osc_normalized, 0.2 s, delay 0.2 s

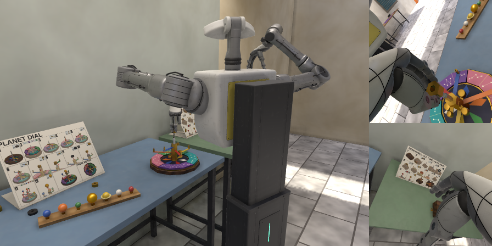R 409 -525 521, 0 0 -100, 100 0 0, 104, tips 9 -10 133, 25 112 135, 7 113 135, -11 113 131. L 475 26 210, -6 -1 -100, 86 -50 -5, 23, tips 15 -31 134, 27 -71 136, 7 -69 135, -11 -47 60. Base. Camera -717 720 611, 81 -52 -26, -54 -84 -1

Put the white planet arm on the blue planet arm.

[0.000, 0.000, 0.000, 0.000, 0.000, 0.000, -1.00, 0.000, 0.000, 0.000, 0.000, 0.000, 0.000, 0.000, 0.000, 0.000, 0.000, 0.000, 0.000, -0.002, 0.006, -0.085, -0.010, 0.000, 0.001, 0.85, 0.000, 0.000, 0.000, 0.000, 0.000, 0.000, 0.000, 0.000, 0.000, 0.000, 0.000, 0.000, 0.000, 0.000, 0.000]
